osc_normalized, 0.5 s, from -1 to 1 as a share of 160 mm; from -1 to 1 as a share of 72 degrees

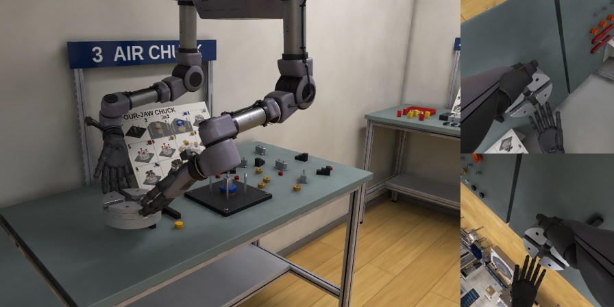R 393 -82 1052, 16 98 13, 31 8 -95, 28, tips 55 104 74, 30 143 97, 5 151 104, -20 144 99, -44 122 86. L 386 70 1052, 25 -96 12, -32 4 95, 29, tips 55 -104 74, 30 -143 97, 5 -152 103, -20 -145 97, -44 -120 88. Base. Camera 872 925 1410, -64 -71 -30, -74 67 1

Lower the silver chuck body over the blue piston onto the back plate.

[0.065, -0.012, 0.276, 0.009, 0.051, 0.002, 0.71, 0.000, 0.000, 0.000, 0.000, 0.000, 0.000, 0.000, 0.012, -0.009, -0.004, 0.007, -0.005, 0.000, 0.000, 0.000, 0.066, -0.009, 0.290, 0.011, 0.053, 0.001, 0.72, 0.000, 0.000, 0.000, 0.000, 0.000, 0.000, 0.000, -0.004, -0.006, 0.000, 0.000, 0.000, 0.000, 0.000, 0.000, 0.000, 0.000, 0.000]
